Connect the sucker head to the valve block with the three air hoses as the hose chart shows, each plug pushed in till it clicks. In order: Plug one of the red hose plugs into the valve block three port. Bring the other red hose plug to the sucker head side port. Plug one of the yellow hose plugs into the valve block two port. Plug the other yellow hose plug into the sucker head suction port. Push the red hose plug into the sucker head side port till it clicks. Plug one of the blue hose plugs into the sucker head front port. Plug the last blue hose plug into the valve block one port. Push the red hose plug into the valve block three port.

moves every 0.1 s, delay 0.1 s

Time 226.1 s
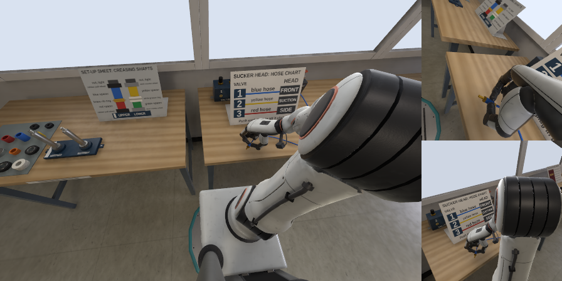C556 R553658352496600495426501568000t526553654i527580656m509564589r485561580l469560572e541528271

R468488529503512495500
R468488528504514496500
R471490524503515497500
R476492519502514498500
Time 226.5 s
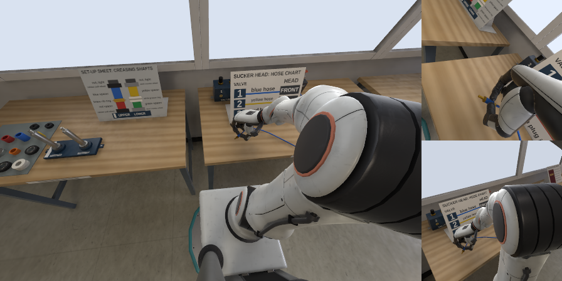C556 R540654365503600497440504580000t526553654i527580656m509564589r485561580l469560572e537528264

R480494516502513498500
R483495513502513499500
R485495511501512500500
R487496509501511500500
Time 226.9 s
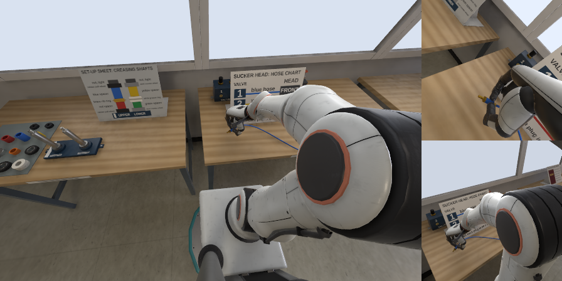C556 R532652371505600496457506590000t526553654i527580656m509564589r485561580l469560572e537528261

R489497508501510500500
R490497507501510500500
R491497506500509500500
R492498505500508500500
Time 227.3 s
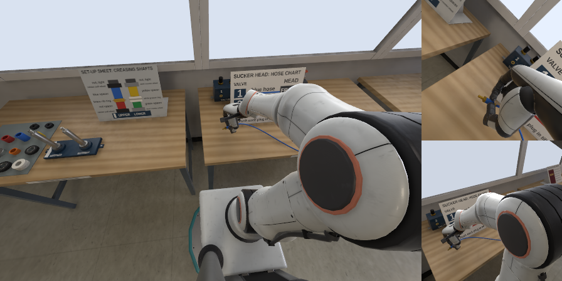C556 R528651375505600495472506596000t526553654i527580656m509564589r485561580l469560572e537528261

R492499505500508500500
R492498506500509500500
R493498506500509500500
R494498505501508500500
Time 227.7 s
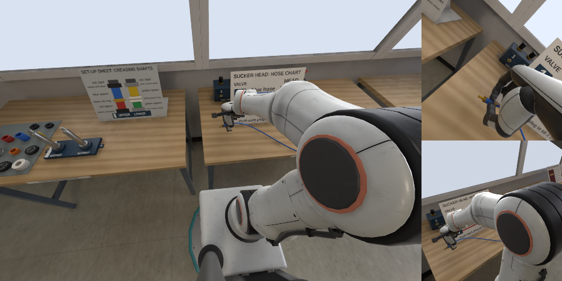C556 R524650377504600494485506599000t526553654i527580656m509564589r485561580l469560572e538528262

R493499505501509501500
R493499506500510501500
R493499506500510501500
R492499506500511501500
